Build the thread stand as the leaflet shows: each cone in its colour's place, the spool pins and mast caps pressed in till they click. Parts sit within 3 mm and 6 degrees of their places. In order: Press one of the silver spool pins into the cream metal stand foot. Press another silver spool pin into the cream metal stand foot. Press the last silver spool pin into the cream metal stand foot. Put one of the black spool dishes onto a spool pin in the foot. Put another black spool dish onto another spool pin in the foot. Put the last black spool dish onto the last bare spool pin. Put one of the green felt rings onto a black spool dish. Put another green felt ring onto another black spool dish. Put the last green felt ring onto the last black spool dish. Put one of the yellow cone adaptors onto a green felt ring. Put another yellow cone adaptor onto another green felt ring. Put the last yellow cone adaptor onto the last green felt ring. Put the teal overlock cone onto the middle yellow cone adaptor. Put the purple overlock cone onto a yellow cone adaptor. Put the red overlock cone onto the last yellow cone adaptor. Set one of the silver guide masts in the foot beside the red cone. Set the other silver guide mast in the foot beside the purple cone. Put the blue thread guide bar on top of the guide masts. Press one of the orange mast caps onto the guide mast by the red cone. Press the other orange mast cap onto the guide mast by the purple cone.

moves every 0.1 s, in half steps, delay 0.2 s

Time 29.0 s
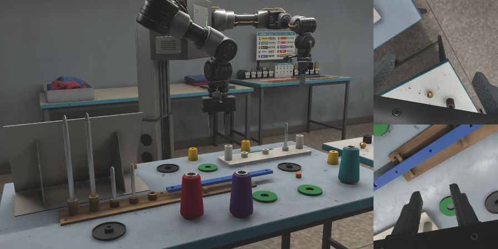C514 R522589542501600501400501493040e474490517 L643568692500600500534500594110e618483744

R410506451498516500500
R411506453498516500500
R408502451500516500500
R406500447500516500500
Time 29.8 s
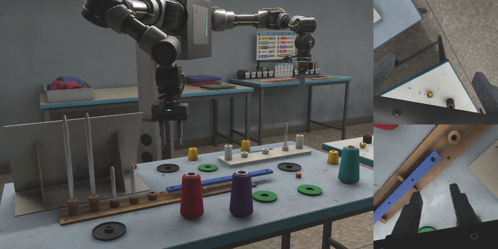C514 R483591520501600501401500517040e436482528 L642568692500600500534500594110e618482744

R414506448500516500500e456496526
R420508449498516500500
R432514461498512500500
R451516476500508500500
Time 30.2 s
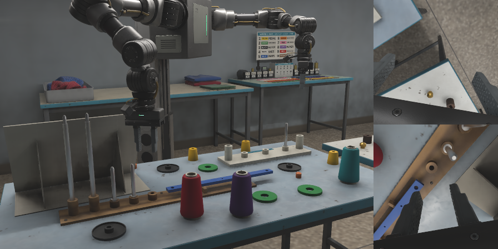C514 R464592509501600501404500529040e427480533 L642568692500600500534500594110e618482744

R474510490
hold
R500500500
hold
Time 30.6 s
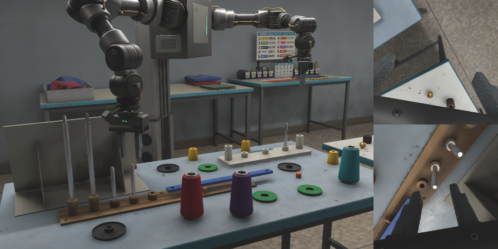C514 R458595506501600501405500532040e426480534 L643568692500600500534500594110e618482744

hold
hold
R500510502
R500520502
R500534500
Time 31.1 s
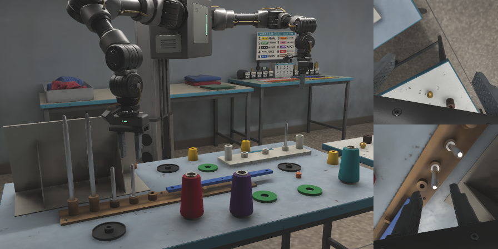C514 R458595506501600501405500532040e426481534 L642568692500600500534500594110e618482744

R502546500498502500500
R502552500
R500548500
R500538502
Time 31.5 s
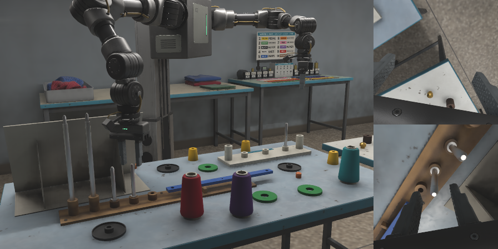C514 R458604506500600500406500533040e432484530 L642568692500600500534500594110e618482744

R499526504e531504482
R500514502
R498504502
hold
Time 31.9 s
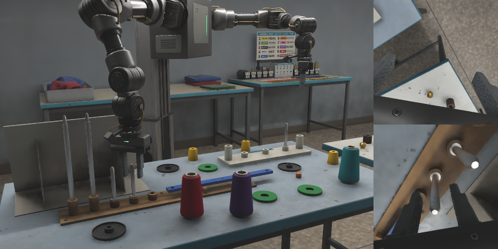C514 R458611506500600500406500533040e439485526 L643568692500600500534500594110e618482744

hold
hold
R500500500500500500460
hold
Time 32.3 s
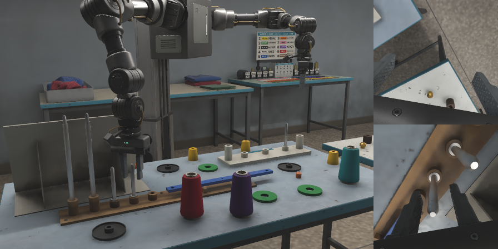C514 R458611506500600500406500533040e439485526 L642568692500600500534500594110e618482744

hold
hold
hold
hold
hold
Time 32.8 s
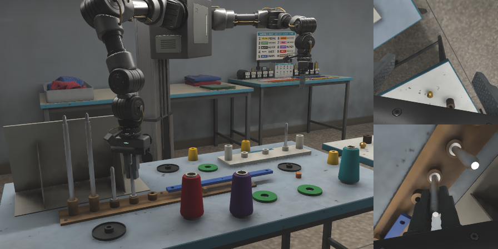C514 R458611506501600500406501533011e439485526 L643568692500600500534500594110e618482744

hold
R500490500
R502480500
R502474502
R500474502e487484506 Le500500502
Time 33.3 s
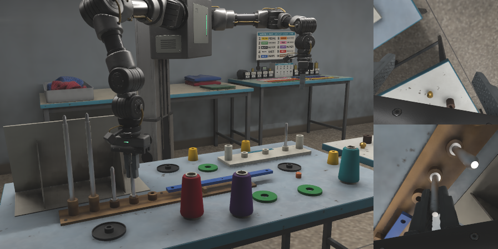C514 R458609506501600500406501533011e437484527 L643568692500600500534500594110e618482744

R500476500
R502474500
R502466498
R502456500500498500500
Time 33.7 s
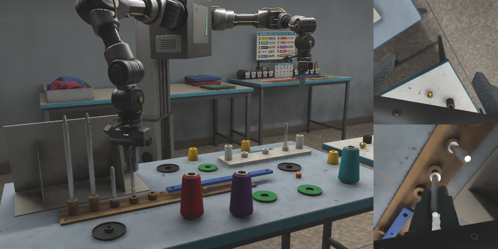C514 R458604506500600500406500533011e434481529 L643568692500600500534500594110e618482744

R521444515500494500500
R546440529500490502500
R568460543500486502500
R584486552500484500500
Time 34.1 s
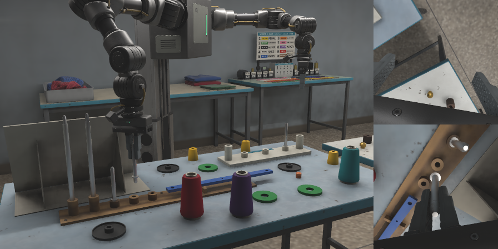C514 R463593509500600500404500529011e429477532 L642568692500600500534500594110e618482744

R593500555502482500500
R592502553502482500500
R588500552500482500500
R586500554500482500500
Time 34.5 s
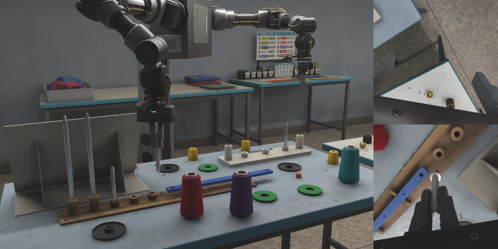C514 R482591520500600500401500517011e437480527 L643568692500600500534500594110e618482744

R585498554500482500500
R586496554500482500500
R586498552502482500500
R586498554502482500500
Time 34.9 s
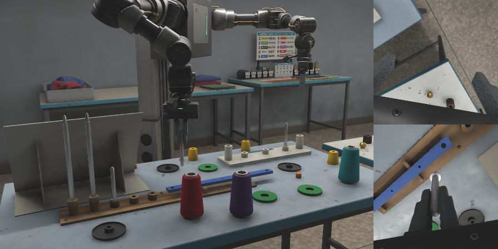C514 R500590532500600500400500503011e452485521 L642568692500600500534500594110e618482744

R585496556500482500500
R585496558500482500500
R582498561500482500500e610518493
R580498563500482500500e616512500
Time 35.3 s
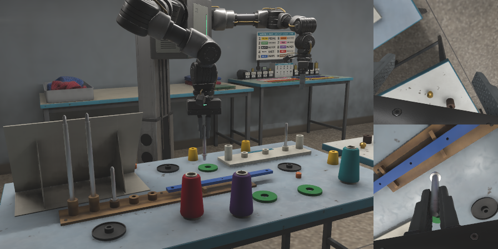C514 R519590544500600500401500489011e472492518 L643568692500600500534500594110e618482744

R580500563500480500500e615516509
R579504568500480500500e617520518
R575500570500480500500
R573496573500480500500
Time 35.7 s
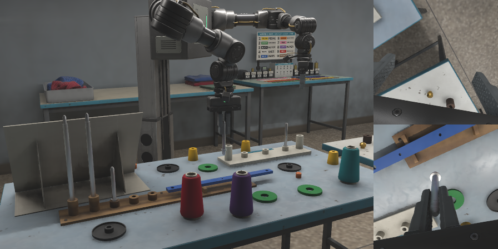C514 R536590558500600500403500475011e497496519 L643568692500600500534500594110e618483744

R570500575500480500500e612506539
R570504577500478500500e611500546
R569502579500478498500e611490554
R567502582500480498500e604490561
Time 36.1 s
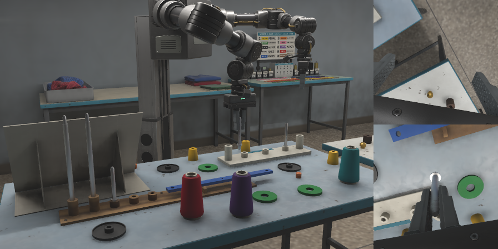C514 R552591574500600500408500460011e522497528 L643568692500600500534500594110e618483744

R563500581500480500500e592498565
R559502585500478500500e585506570
R557502583500478500500e577508572
R559500583502478500500e576492576
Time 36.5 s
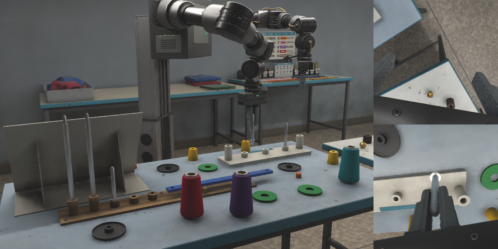C514 R566591592500600500416500446011e543497542 L643568692500600500534500594110e618482744

R559502583502478500500e573482583
R559504581500480500500
R547524575500482498500
R533548563500486498500
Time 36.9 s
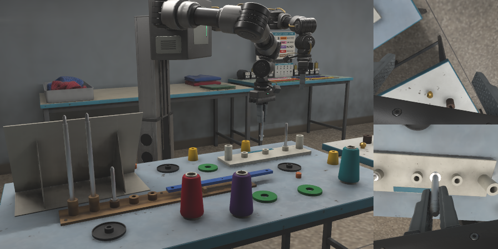C514 R580592612499600500427500432011e558495560 L643568692500600500534500594110e618482744

R516558536500492498500
R503554508
R497532496
R497510496
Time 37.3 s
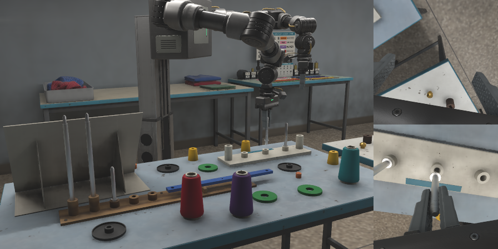C514 R583603619500600500430500428011e562504570 L643568692500600500534500594110e618482744

hold
hold
hold
hold
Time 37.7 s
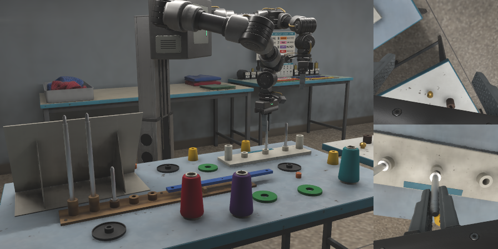C514 R583604618501600500430500428011e562505570 L643568692500600500534500594110e618482744

hold
hold
R498498498
R495498497
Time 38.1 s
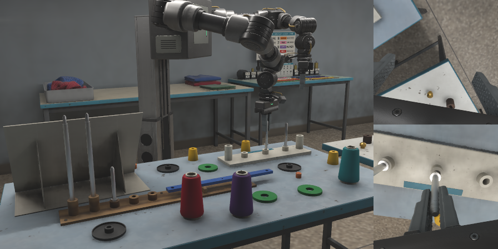C514 R583604618500600500430500428011e562505570 L643568692500600500534500594110e618482744

R495500497
hold
R498504498
R500506500
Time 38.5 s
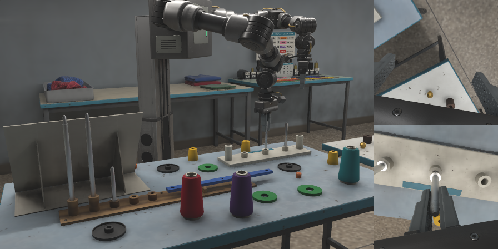C514 R583604618500600500430500428011e562505569 L643568692500600500534500594110e618482744

R500506500
R500506500
R498506500
R498506500
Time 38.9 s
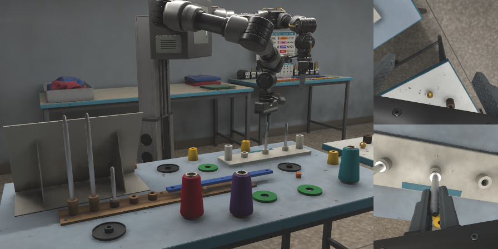C514 R583606618500600500430500428011e561506569 L643568692500600500534500594110e618482744

R500506498
R499506496
R499508496
R499510496
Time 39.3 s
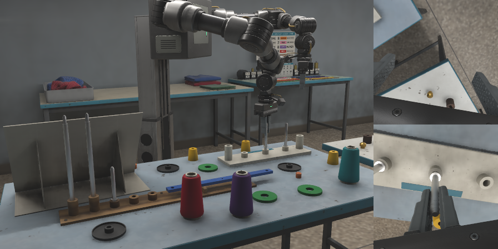C514 R582607618501600500430501428011e561506569 L643568692500600500534500594110e618482744

R499510496
R499508496
R499508496
R499508496
